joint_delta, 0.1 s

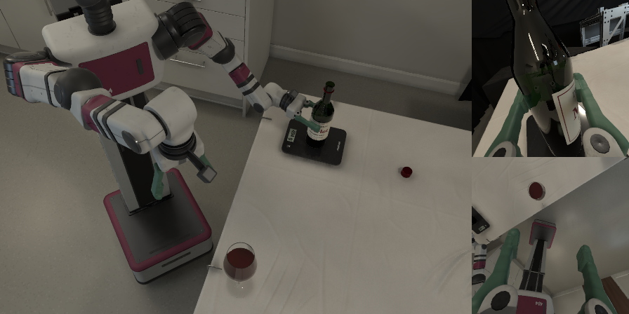R joints 116 8 3 -157 115 -161, 527 2 562, 0 0 -100, 0 -100 0, 100. L joints -25 34 67 47 42 -1, 271 602 145, 89 45 0, 45 -89 1, 74. Torso joints 824. Camera 990 -131 1317, -50 28 -82, 47 88 1

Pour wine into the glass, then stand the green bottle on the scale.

R502501495500497498500 L498501504504496498486
